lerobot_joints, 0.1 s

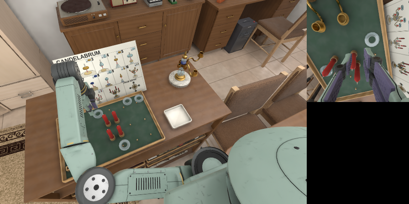R joints -85 108 77 83 72 104 -81, 640 351 152, 1 -1 -100, 98 -20 1, 25. Torso joints 616. Base. Camera 211 206 763, 52 -19 -83, -32 -95 2
{"j1.pos": -84.6, "j2.pos": 108.3, "j3.pos": 76.8, "j4.pos": 82.5, "j5.pos": 72.2, "j6.pos": 104.4, "j7.pos": -80.9, "grip.pos": 21, "t1.pos": 616.4, "forward.pos": 0.0, "left.pos": 0.0, "turn_left.pos": 0.0}

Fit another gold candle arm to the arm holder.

{"j1.pos": -85.7, "j2.pos": 107.6, "j3.pos": 79.3, "j4.pos": 76.2, "j5.pos": 74.7, "j6.pos": 103.9, "j7.pos": -79.1, "grip.pos": 18, "t1.pos": 616.4, "forward.pos": 0.0, "left.pos": 0.0, "turn_left.pos": 0.0}
